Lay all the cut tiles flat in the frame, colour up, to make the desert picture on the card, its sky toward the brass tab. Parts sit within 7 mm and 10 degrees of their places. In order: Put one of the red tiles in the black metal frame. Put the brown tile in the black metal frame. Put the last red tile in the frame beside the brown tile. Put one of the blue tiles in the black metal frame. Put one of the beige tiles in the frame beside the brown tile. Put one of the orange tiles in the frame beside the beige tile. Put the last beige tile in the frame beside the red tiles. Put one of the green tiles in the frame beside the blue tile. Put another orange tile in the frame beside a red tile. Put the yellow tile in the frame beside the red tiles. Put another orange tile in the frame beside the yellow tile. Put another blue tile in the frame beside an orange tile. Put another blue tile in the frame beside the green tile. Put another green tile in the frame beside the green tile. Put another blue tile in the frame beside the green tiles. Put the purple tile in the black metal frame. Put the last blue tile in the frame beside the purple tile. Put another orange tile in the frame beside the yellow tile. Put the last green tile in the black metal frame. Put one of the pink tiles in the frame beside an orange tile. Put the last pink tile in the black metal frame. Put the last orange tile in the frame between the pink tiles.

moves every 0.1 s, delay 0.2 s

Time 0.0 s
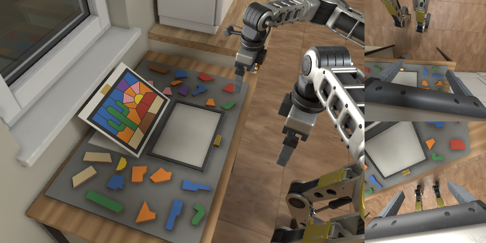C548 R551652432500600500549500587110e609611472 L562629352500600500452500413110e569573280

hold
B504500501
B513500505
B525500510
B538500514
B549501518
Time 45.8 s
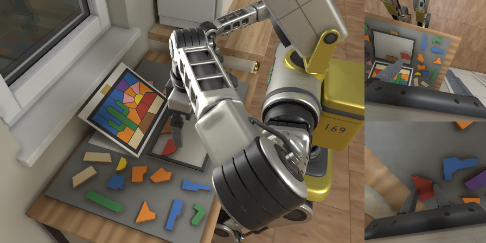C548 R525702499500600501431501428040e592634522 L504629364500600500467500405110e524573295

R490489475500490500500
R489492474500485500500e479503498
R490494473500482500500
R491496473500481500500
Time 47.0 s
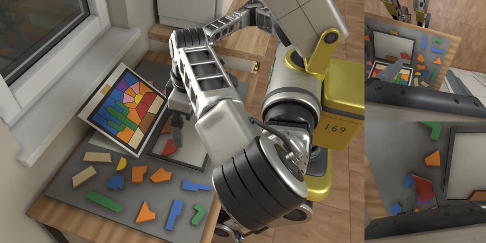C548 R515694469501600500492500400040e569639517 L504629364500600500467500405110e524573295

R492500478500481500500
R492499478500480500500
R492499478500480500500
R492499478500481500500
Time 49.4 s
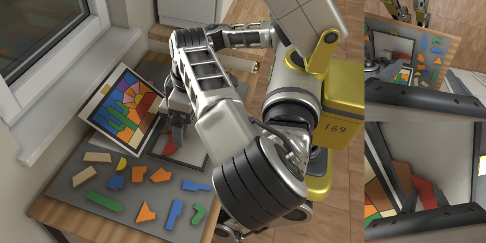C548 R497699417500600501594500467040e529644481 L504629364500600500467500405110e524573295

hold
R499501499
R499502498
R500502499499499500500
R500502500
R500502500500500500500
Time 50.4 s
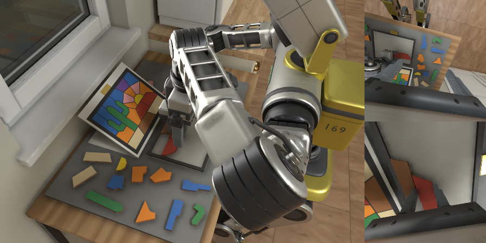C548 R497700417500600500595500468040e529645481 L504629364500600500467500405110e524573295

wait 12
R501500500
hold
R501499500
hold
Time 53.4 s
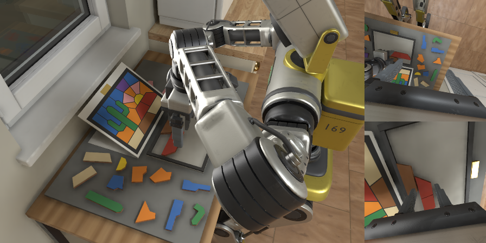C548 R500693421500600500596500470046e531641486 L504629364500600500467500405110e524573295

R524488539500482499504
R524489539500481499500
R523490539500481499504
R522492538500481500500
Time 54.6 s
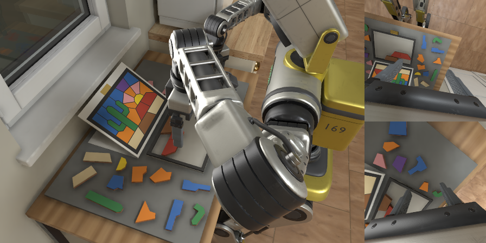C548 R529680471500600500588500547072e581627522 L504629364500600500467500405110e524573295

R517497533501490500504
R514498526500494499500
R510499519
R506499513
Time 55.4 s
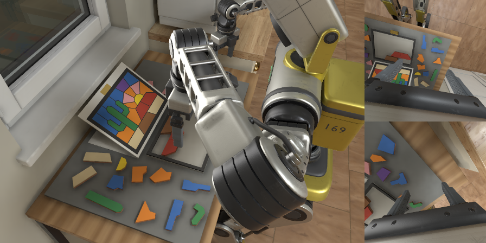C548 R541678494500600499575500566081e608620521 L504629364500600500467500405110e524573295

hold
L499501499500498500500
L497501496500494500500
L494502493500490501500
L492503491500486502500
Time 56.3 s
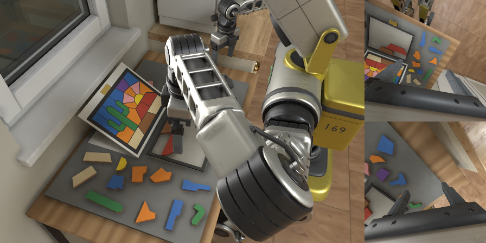C548 R541678494500600500576500565081e608620521 L501631360498600500488500401110e525575292

L488510479501469502500e510511488
L488513478502467502500
L489515478502465501500e511513487
L490517477502463500500
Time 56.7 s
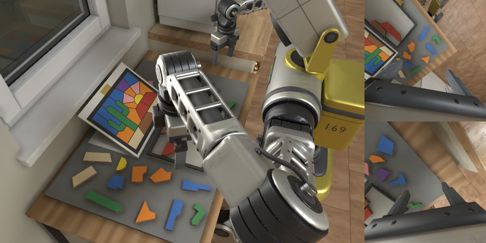C548 R541678494500600500576500565081e608620521 L497634353496600501523502403110e530579287

L491519477502462500500
L493521479503462500500
L494524481503461500500
L496526483502461499500e505521489
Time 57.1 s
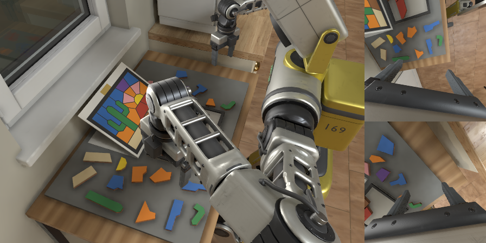C548 R541678494500600500576500565081e608621521 L492642342494600501574505433110e534586281

L498527486502462498500e502524490
L499528489503463498500e501525491
L501529493503463498500e499524493
L502530497502465497500e497524495
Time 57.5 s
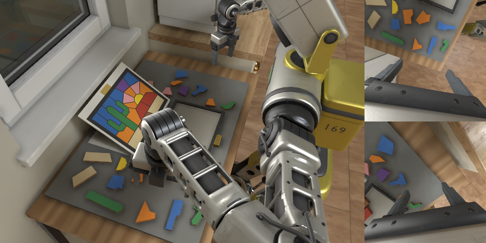C548 R541678494500600500576500565081e608621521 L490653335495600502599505485110e536595276

L503530500501467496500e494524497
L504528502501468497500e493524498
L504526504500470498500e492521499
L504526506500472498500e491519501
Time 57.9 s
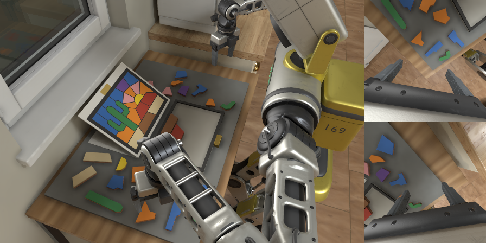C548 R541678494500600500576500565081e608621521 L491666333498600504593501536110e535606273

R500500501 L505525508500474497500
L505521509500476498500
R500500500 L505519509499479498500
L505517508499481499500
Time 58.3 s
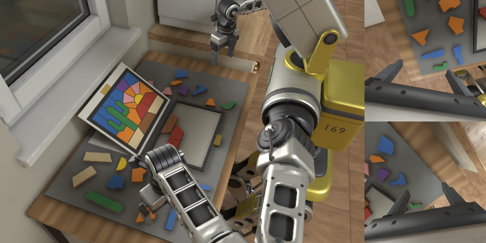C548 R541678494500600500576500565081e608621521 L492677336500600504570498571110e531614273

L504516508499483500500
L504513507499485500500
L504511506498487500500e492509504
L503509505499489500500
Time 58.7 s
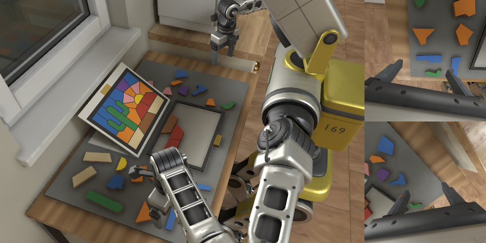C548 R541678494500600500576500565081e608621521 L494684339500600502546498589110e527619275

L502508505499491500500
L502506504499493500500
L501504502499495500500e496503501
Re500501500 L501502501e497494501
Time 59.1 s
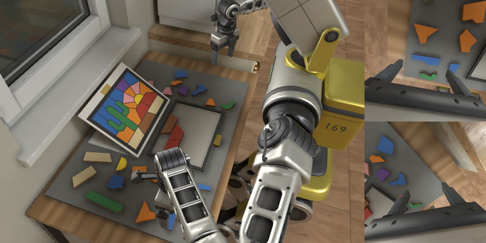C548 R541678494500600500576500565081e608620521 L496689342500600501531499595110e524623276

L500500500500499500500
L500500500
hold
hold
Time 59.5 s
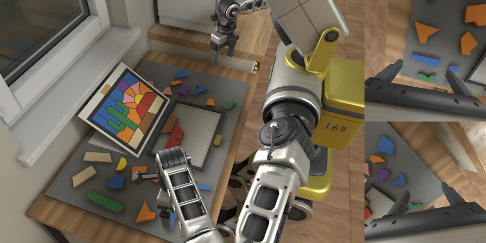C548 R541678494500600500576500565081e608620521 L496690342500600500526500597110e523623277

L500501500500500501500
L500505500
L500514500
L500521500
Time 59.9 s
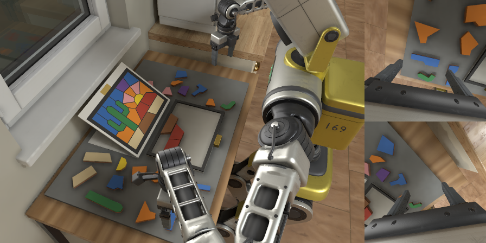C548 R541678494500600500576500565081e608620521 L496690342500600500526500597110e523623277

L499523500
L500522500
L500518499
L500513499
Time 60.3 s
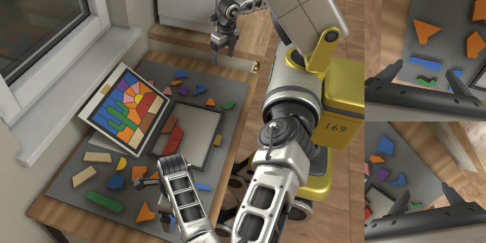C548 R541678494500600500576500565081e608620521 L496698342500600500526500597110e522625277

L500508500
L500504501
L500502500
hold
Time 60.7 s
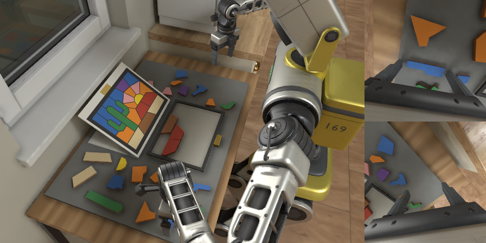C548 R541678494500600500576500565081e608620521 L496704342500600500526500597110e521627278

hold
L500499500500500500497
hold
L500500500500500500497
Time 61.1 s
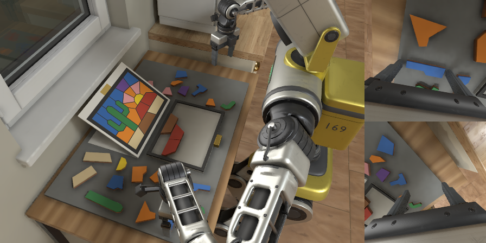C548 R541678494500600500576500565081e608620521 L496704342500600500526500597110e521627278

hold
L500500500500500500497
hold
L500500500500500500497
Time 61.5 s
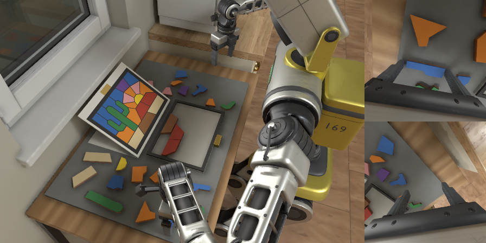C548 R541678494500600500576500565081e608620521 L496704342500600500526500597104e521627278

hold
L500500500500500500497
hold
L500500500500500500497
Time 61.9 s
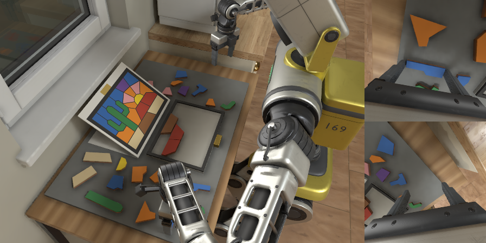C548 R541678494500600500576500565081e608620521 L496704342500600500526500597098e521627278

hold
L500500500500500500497
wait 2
L500493500
L501486502
L503484512500501500500
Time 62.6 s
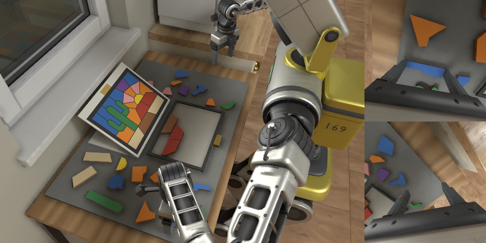C548 R541678494500600500576500565081e608620521 L496704342500600500526500597094e521627278

L506485523500503500500
L509488533500509500500
L512492538500514500500
L513495540500517500500
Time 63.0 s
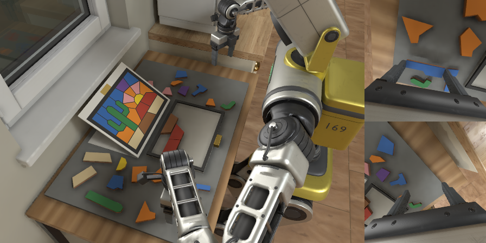C548 R541678494500600500576500565081e608620521 L498697349499600500529500596094e518628280

L513496540500519500500e469522534
L512497539500520500500
L512498537500520500500
L512498535500519500500
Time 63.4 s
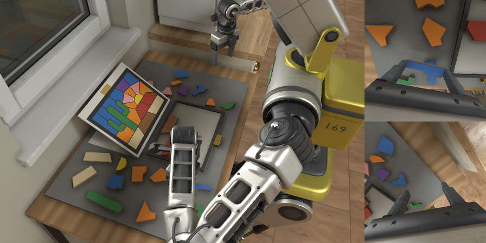C548 R541678494500600500576500565081e608620521 L503695366499600500553501585094e506639292

L511498534500519500500
L510499534501519500500
L510499533501519500500
L511499532500519500500
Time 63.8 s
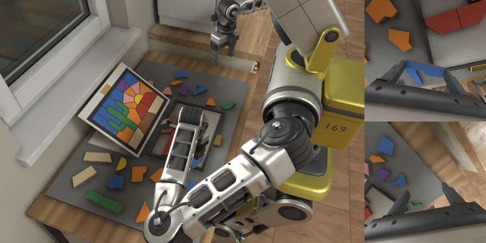C548 R541678494500600500576500565081e608620521 L508694381499600500575501566094e495646309

L511499533500519500500
L510500533500520500500
L510500534500520500500
L510499534500519500500
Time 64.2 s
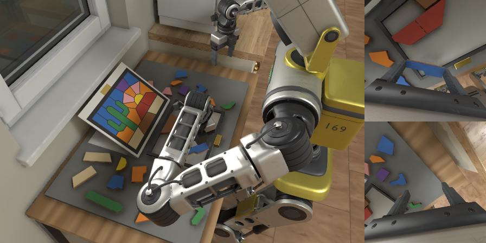C548 R541678494500600500576500565081e608620521 L512694394499600500589501545094e490649326

L510499533500519500500
L509499533501519500500
L510499534501519500500
L511501536500519500500
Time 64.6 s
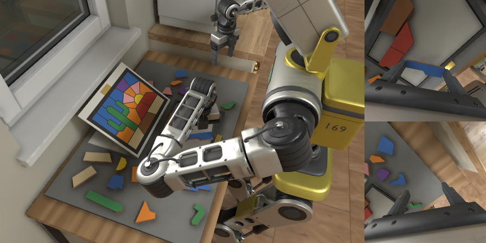C548 R541678494500600500576500565081e608620521 L516694410499600500599501513094e488650343

L511502538500519500500
L511502539500518500500
L511503538501517500500
L510504534501513500500
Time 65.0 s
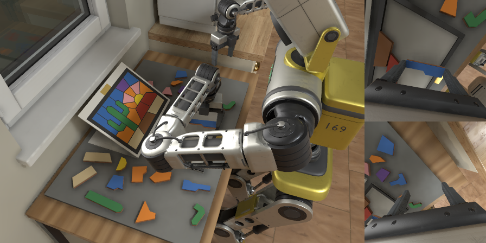C548 R541678494500600500576500565081e608620521 L520695426499600500599501485094e489648359

L508504529501509500500
L507504523
L506505518
L504505512500500500500
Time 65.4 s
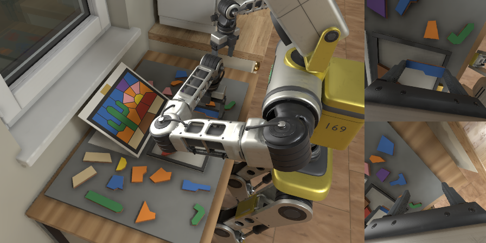C548 R541678494500600500576500565081e608620521 L524696440499600500595501468094e493647374

L502505506
L501503502
hold
hold
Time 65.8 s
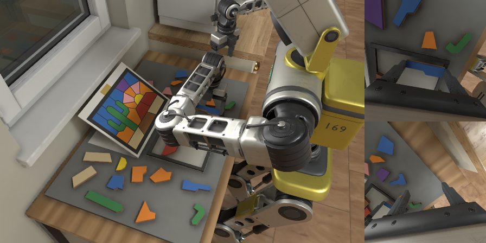C548 R541678494500600500576500565081e608620521 L526699444499600500595501468094e496647379

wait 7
L500501501
L501503502
L501504502
L500504501
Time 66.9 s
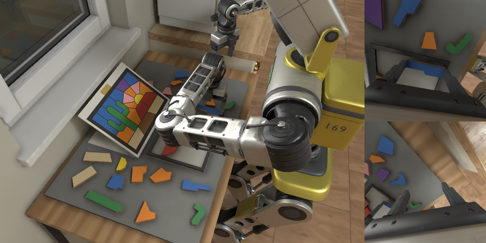C548 R541678494500600500576500565081e608620521 L526699445499600500595501468094e496647379

L500504500
L500504500
L500504500
hold
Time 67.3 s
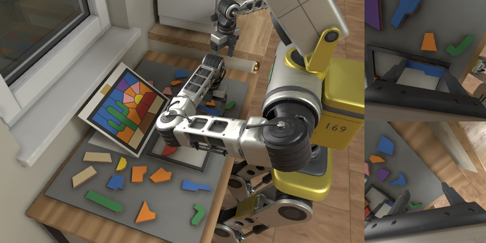C548 R541678494500600500576500565081e608620521 L526700445499600500595501468094e497648379

L500501500
hold
L501500501
L502500501
L502500501
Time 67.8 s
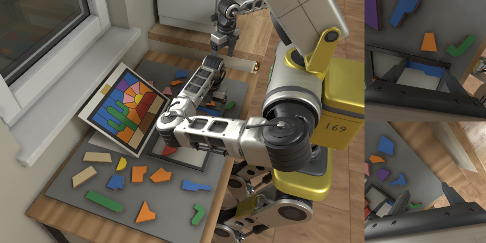C548 R541678494500600500576500565081e608620521 L526702445499600500595501468094e497648379

L502500501
hold
hold
hold
hold
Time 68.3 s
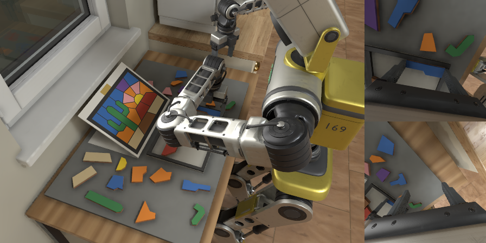C548 R541678494500600500576500565081e608620521 L526702445499600500595501467094e497649379

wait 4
L502499501
hold
L501500501500500499507
hold
L500500500
hold
